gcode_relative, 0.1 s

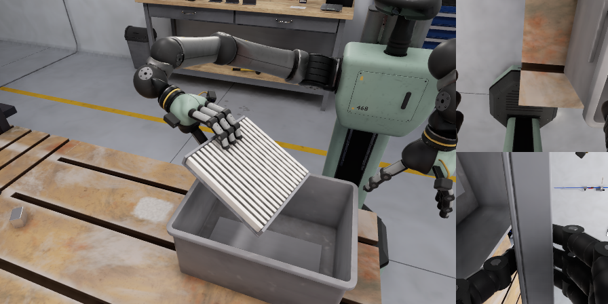R 641 -363 337, 27 90 -35, 7 34 94, 17, tips 0 -17 143, 23 17 147, 0 17 147, -23 17 147. L 557 25 236, -3 -4 -100, 2 -100 4, 126, tips 0 76 145, 23 -74 147, 0 -74 147, -23 -74 147. Camera 1119 -189 706, -75 -27 -61, -34 94 0

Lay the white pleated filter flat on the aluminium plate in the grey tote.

T1 G91 G1 X-0.2 Y18.1 Z-0.3 A-2.8 B0.9 C2.9 S2.2
